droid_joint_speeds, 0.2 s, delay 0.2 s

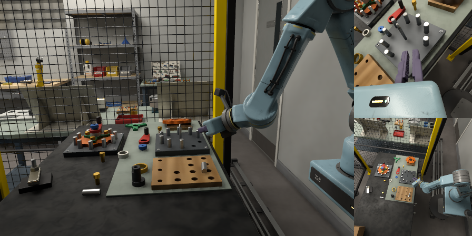R joints -18 28 -14 131 -135 54 -28, 561 -70 66, 67 -61 -44, -69 -73 -4, 8. Torso joints 588. Base. Camera 685 692 318, -5 -96 -27, -100 6 -3

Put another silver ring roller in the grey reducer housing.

[0.02, -0.15, 0.13, -0.24, 1.23, -0.42, -0.65, 0.83, 0.000, 0.000, 0.000, 0.00]
